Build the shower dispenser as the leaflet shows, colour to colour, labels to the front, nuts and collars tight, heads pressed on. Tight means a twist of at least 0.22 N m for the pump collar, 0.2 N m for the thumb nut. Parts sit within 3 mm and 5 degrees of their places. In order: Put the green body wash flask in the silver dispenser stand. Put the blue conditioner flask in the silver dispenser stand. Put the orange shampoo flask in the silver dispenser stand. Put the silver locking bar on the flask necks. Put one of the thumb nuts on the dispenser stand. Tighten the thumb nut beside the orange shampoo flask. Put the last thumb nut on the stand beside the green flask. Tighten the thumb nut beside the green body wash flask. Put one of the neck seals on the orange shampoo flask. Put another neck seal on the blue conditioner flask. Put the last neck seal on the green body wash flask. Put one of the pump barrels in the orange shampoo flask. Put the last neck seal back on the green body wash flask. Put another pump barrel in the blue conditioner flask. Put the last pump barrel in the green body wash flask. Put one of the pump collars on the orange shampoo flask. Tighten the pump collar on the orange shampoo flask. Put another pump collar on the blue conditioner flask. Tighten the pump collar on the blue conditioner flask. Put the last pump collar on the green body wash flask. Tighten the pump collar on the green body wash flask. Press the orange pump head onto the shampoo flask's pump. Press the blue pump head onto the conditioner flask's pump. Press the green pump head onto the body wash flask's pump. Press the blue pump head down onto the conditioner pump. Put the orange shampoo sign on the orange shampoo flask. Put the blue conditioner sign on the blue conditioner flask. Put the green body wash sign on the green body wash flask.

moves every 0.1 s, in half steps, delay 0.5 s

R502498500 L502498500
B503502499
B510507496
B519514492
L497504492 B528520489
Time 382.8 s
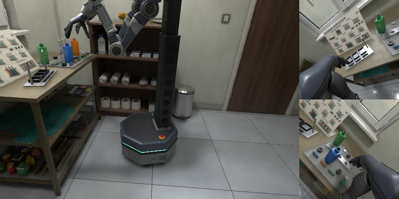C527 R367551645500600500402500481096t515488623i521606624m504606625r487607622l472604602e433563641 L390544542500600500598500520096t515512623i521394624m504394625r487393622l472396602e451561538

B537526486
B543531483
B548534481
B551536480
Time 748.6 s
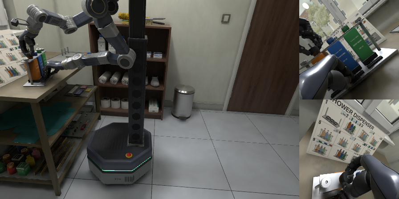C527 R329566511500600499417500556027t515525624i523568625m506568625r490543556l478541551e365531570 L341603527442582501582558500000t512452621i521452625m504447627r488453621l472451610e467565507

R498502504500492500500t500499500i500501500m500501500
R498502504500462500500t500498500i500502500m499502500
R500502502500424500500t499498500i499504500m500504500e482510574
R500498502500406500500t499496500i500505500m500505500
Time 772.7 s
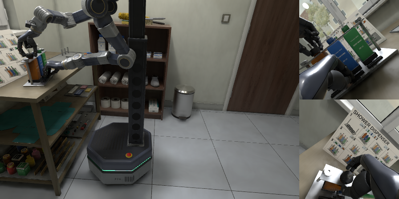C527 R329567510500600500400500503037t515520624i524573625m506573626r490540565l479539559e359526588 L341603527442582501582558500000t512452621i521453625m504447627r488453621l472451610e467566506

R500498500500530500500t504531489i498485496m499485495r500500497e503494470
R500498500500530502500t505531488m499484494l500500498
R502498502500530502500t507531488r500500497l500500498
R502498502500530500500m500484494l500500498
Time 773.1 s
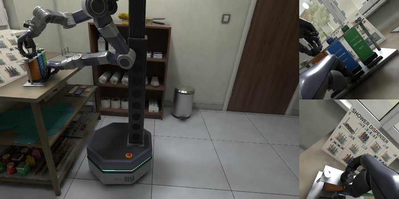C527 R329567510500600500401500511028t514526624i524568624m506569624r490540563l479539557e359527585 L341603527442582501582558500000t512452621i521453625m504447627r488453621l472451610e467566506

R500498502500530500500t510529489i498488496r500501497l500501498
R500498504502532500500t512528491i498489497m499485495l500501498
R502498504502532500500t514526491i498490497m499486495r500501498
R502498504500532500500t515524493i497491498m499487496r500501498l500501499
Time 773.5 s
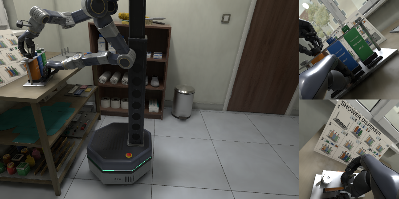C527 R329567510499600500406500533026t510527623i524567624m506569625r490540560l479540554e360526579 L341603527442582501582558500000t512452621i521453625m504447627r488453621l472451610e467565506

R502498504500532500500t515521494i497492498m499488496l500501499e505488473
R500498504500530500500t516520494i497493498m499489496r499501499
Rt517519495i497494498r499502499
R503498506500508500500t517518495i497495498m500490496
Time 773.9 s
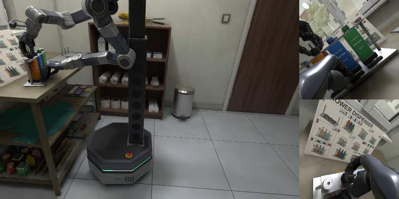C527 R329567510500600500415500553026t507527623i525566624m506570625r490541557l478541552e362526572 L341603527442582501582558500000t512452621i521453625m504447627r488453621l472451610e467565506

hold
Rt516519494i497493498
Rt510515496i499493498m499493498
Rt501504500i500497500m500498500
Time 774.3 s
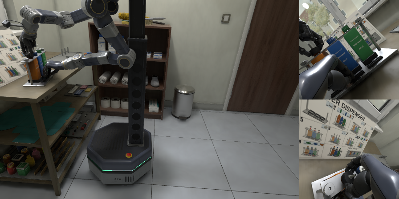C527 R329567510500600500426500567026t508526623i525566625m506570625r490542556l478542551e363524568 L341603527442582501582558500000t512452621i521453625m504447627r488453621l472451610e467566506

R498498498t497499500i501500500m500502501
Rt497498500i500502500m500504501
Rt499498499i500503500m500505500
Rt501496500i500505500m500505500r500500501
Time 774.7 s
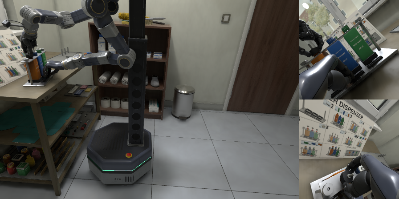C527 R329567511500600500427500568028t513526624i524569625m506568624r490543556l478542551e363525568 L341603527442582501582558500000t512452621i521453625m504447627r488453621l472451610e467566506

Rt504488500i500510500m500510500r500499502l500500503
Rt504490500m500507500r500498506l501498505
Rt503494500m500505500r500499504l501497505
Rt502499500r500498506l501498504
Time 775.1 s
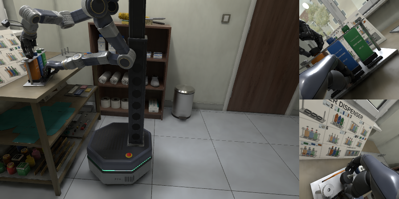C527 R329567510500600500427500569032t509523624i524570625m506571625r490543556l478542551e363524568 L341603527442582501582558500000t512452621i521453625m504447627r488453621l472451610e467566506

R502494502r500499505l500500503
R502476504r500498503l500500502
R503452508r500500502l500500502e489472507
R504434516500498500500e474430519
